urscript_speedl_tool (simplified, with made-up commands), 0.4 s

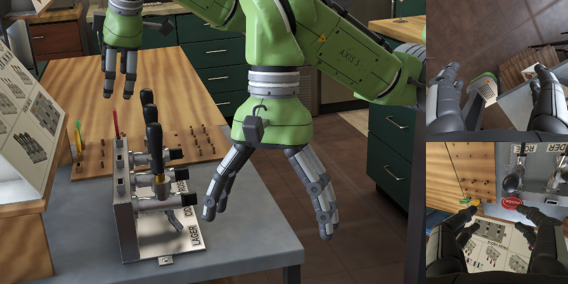R -206 255 972, -29 91 29, 17 34 -92, 68, tips 19 -42 146, 18 42 146, -18 43 146, -18 -42 146. L 46 333 560, -8 98 -18, -92 0 39, 126, tips 18 74 147, 18 -74 147, -18 -74 147, -18 74 147. Base. Camera 501, -3 38 92, 100 7 0

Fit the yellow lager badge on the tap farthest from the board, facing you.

right: speedl(in_tool([-0.052, -0.137, 0.135, 0.02, 0.00, -0.01]), a=5)
right: rq_move(142)
right: set_thumb([0.000, 0.006, 0.001])
right: set_index([0.000, -0.007, 0.001])
right: set_middle([0.000, -0.007, 0.001])
right: set_ring([0.000, 0.007, 0.001])
left: speedl(in_tool([-0.001, 0.001, 0.000, 0.00, 0.00, 0.00]), a=5)
left: rq_move(0)
left: set_thumb([0.000, 0.000, 0.000])
left: set_index([0.000, 0.000, 0.000])
left: set_middle([0.000, 0.000, 0.000])
left: set_ring([0.000, 0.000, 0.000])
set_base([0.000, 0.000, 0.000])
